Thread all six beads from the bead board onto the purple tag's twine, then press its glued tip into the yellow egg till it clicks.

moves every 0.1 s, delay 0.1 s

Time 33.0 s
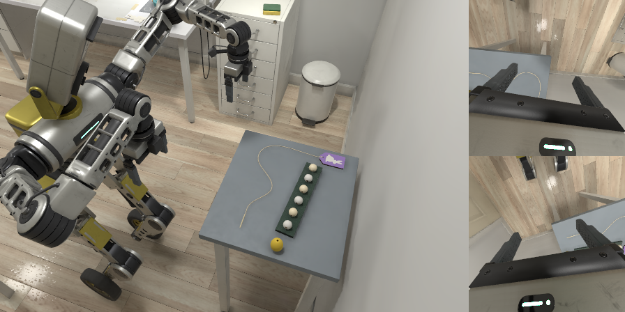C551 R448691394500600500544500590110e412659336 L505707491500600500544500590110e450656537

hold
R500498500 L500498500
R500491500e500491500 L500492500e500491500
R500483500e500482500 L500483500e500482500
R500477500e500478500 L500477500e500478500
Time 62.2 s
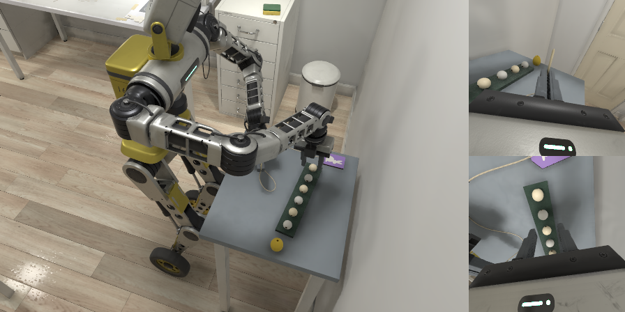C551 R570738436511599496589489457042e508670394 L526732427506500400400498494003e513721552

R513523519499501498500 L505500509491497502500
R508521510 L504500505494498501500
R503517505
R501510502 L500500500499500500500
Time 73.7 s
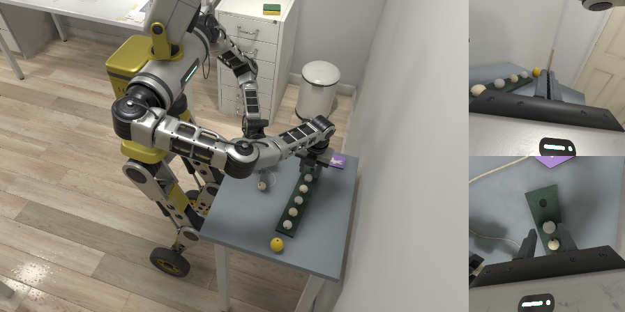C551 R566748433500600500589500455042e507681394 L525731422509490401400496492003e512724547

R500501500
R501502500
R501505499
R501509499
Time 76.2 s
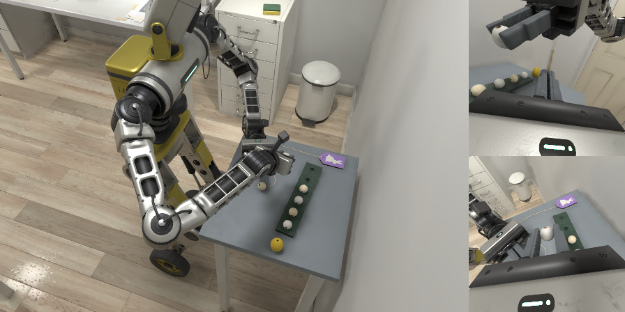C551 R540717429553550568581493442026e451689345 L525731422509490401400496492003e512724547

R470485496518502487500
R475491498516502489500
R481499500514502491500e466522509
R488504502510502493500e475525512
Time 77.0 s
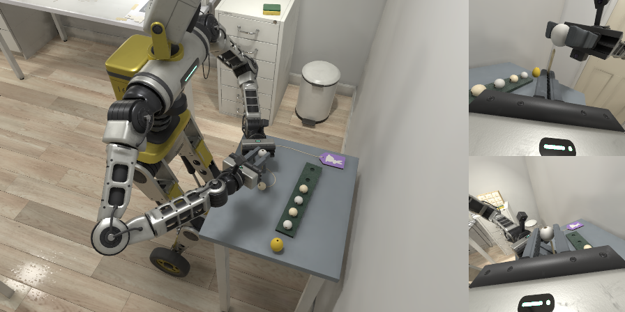C551 R526714428564510577577496436026e429701350 L525731422509490401400496492003e512724547

R500500500
hold
hold
R501501500
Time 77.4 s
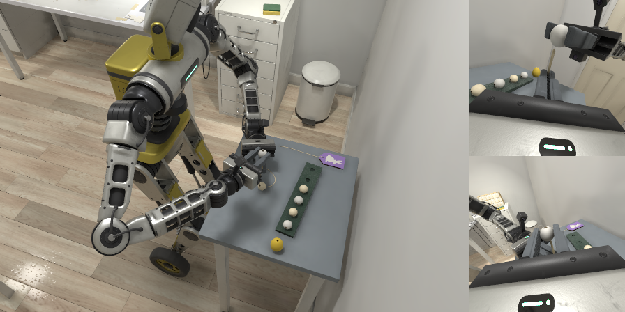C551 R526714428564510577577495436026e429701350 L525731422509490401400496492003e512724547

R502501499
R502502498
R501504499
R501506500
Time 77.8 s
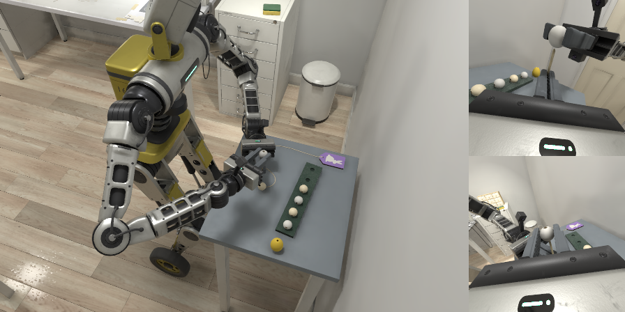C551 R527714427564510577577495437026e429702350 L525731422509490401400496492003e512724547

R501506499
R500505499
R500505499
R500506499
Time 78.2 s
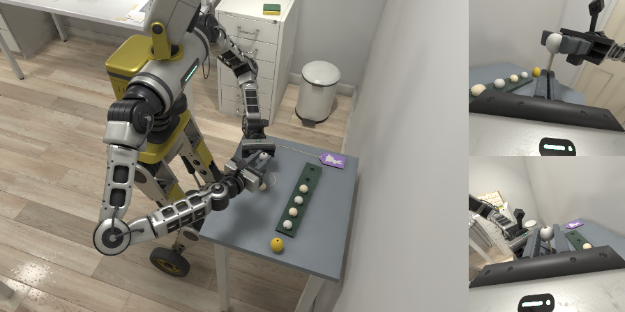C551 R527717427564510577577495436026e429703351 L525731422509490401400496492003e512724547

R500506499
R499505500
hold
hold
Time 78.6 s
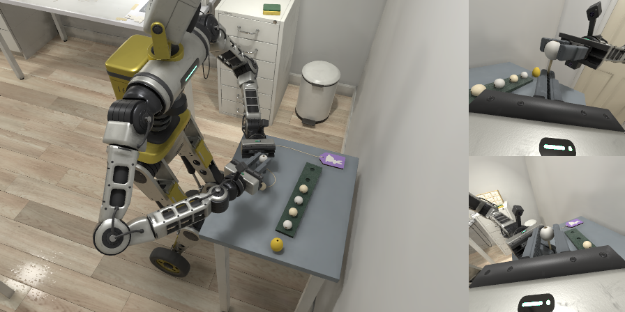C551 R527719427564510577577495437026e428705352 L525731422509490401400496492003e512724547

hold
hold
R500500500500500500514
R500500499500500500511
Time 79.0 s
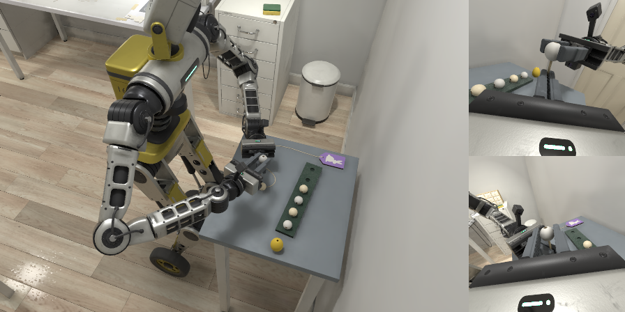C551 R527719427564510577577495436027e428704352 L525731422509490401400496492003e512724547

hold
hold
R500500501
R501499501
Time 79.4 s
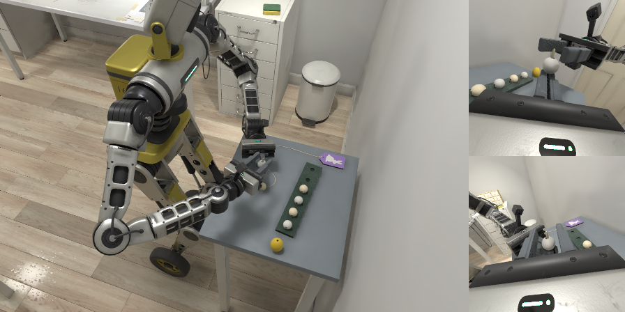C551 R527719427564510577577495436037e428704352 L525731422509490401400496492003e512724547

R501498501500500500463
R500499500
hold
hold
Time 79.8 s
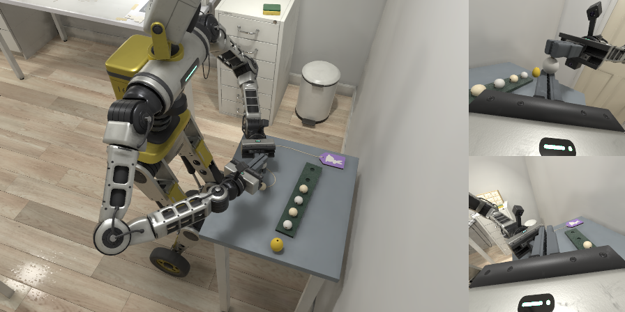C551 R527719427564510577577496437003e428704352 L525731422509490401400496492003e512724547

hold
hold
L500500500500500500537
hold
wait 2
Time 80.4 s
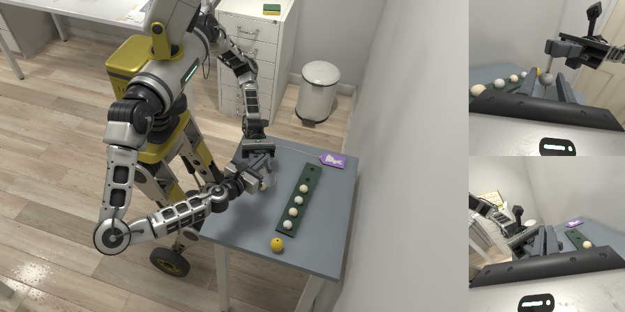C551 R527719427564510576577495436003e428704352 L525731421509490401400496492040e512724547

hold
hold
hold
hold
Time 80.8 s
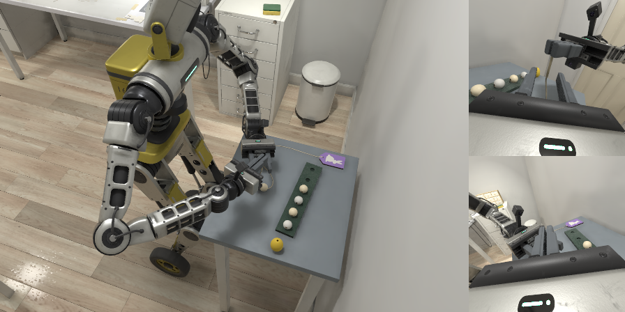C551 R527719427564510577577495436003e428704352 L525731422509490401400496492040e512724547

L500500500500500500460
hold
hold
hold
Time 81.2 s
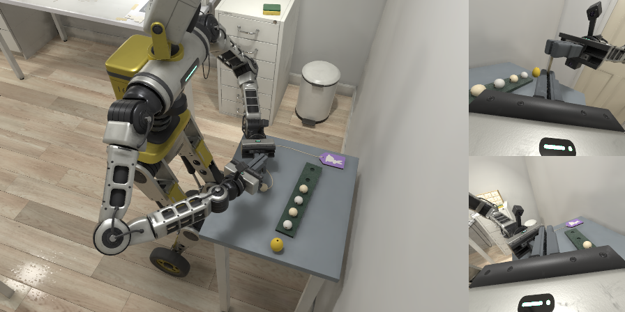C551 R527719427564510576577495436003e428704352 L525731422509490401400496492003e512724547

hold
hold
hold
hold
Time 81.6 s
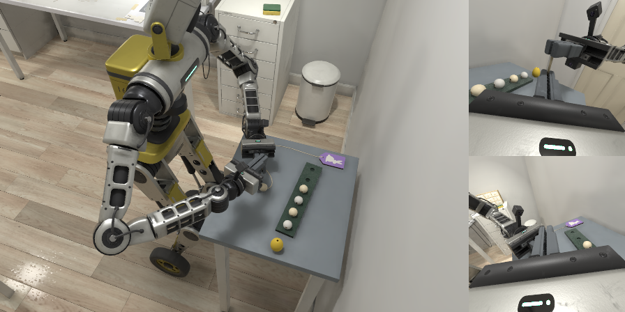C551 R527719427564510576577496436003e428704352 L525731422509490401400496492003e512724547

hold
hold
hold
hold
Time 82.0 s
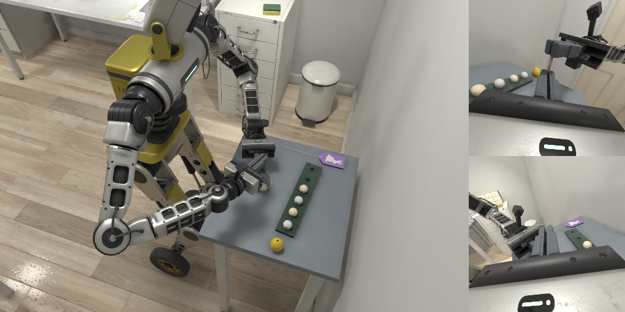C551 R527719427564510577577496436003e428704352 L525731422509490401400496492003e512724547

hold
hold
hold
R500500500500500500517
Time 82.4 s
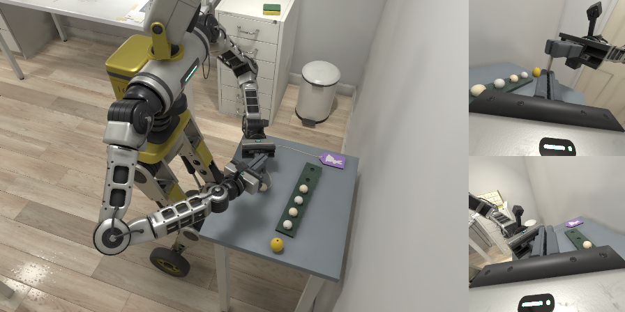C551 R527719427564510577577496436003e428704352 L525731422509490401400496492003e512724547

hold
hold
hold
R500500500500500500522
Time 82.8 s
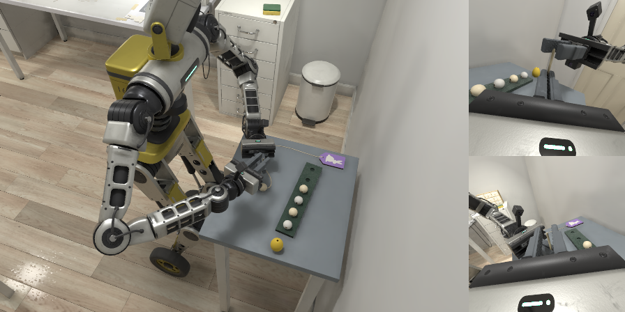C551 R527719427564510577577496436035e428704352 L525731422509490401400496492003e512724547

R498499497
R496497494499500500500
R496495487494499503500
R499494481489499508500
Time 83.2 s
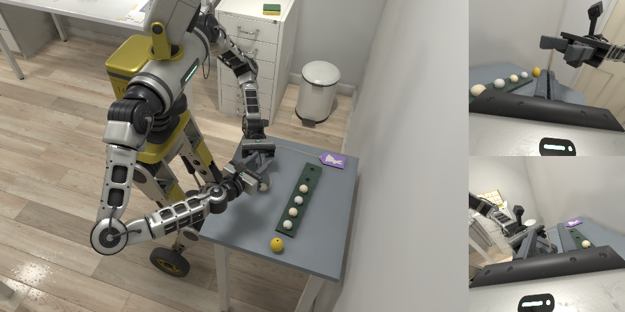C551 R525717422563517576578494437042e427700349 L525731422509490401400496492003e512724547

R508498482486498510500
R518502486485498511500e526479490
R525506489484498512500
R529511494481498514500 L499500498
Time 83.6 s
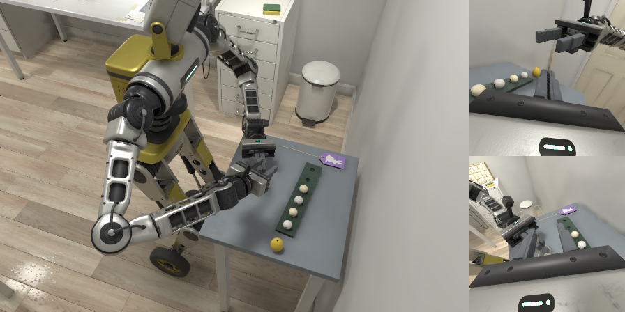C551 R532718417556540572581493441042e438689344 L525731422509490401400496492003e512724547

R533516498478498515500 L498500496
R534519501477498516500 L498500494
R532520503477498516500 L497500492
R529522506476498516500 L497500491e500504492
